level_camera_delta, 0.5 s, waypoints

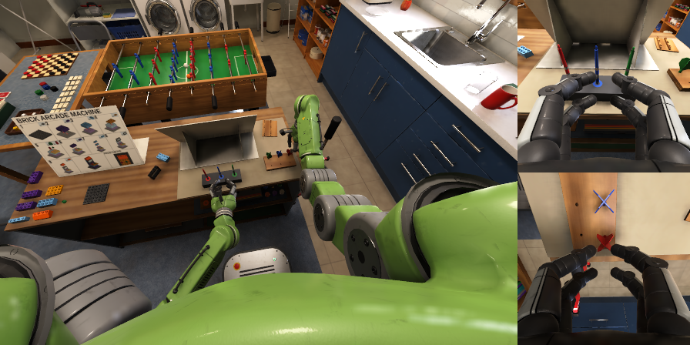R 181 697 540, 0 100 0, -19 0 98, 18, tips 19 -17 146, 18 17 147, -18 17 146, -18 -17 146. L -154 678 324, -17 34 92, 98 0 19, 20, tips 18 18 146, 18 -18 147, -18 -18 147, -18 18 147. Base. Camera 1550, 0 87 49, 100 0 0

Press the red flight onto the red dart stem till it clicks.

R498522502500500500501t500500500i500499500m500499500r500501500 L500500500500500500499t500500500i500500500m500500500r500500499 B500500500
